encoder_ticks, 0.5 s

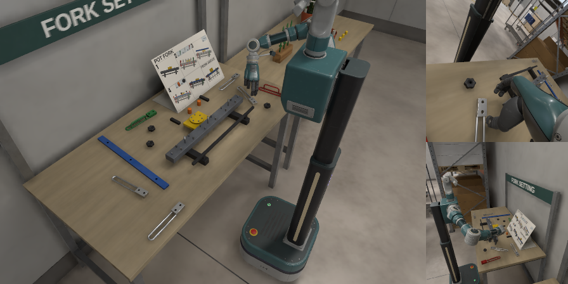R joints 61 74 -84 103 116 -73 -100, 372 -262 84, 2 1 -100, -49 87 0, 54, tips 15 12 124, 24 81 125, 6 82 125, -10 41 66, -21 39 60. Torso joints 780. Base. Camera -163 1052 1074, 37 -61 -70, -86 -51 0
2747,2885,1095,3225,3363,1221,907,54,15,12,124,24,81,125,6,82,125,-10,41,66,-21,39,60,780,0,0,2048

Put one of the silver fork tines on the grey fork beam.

2755,2766,1077,3164,3267,1027,681,64,15,7,124,24,86,125,6,86,125,-10,41,66,-21,39,60,780,0,0,2048
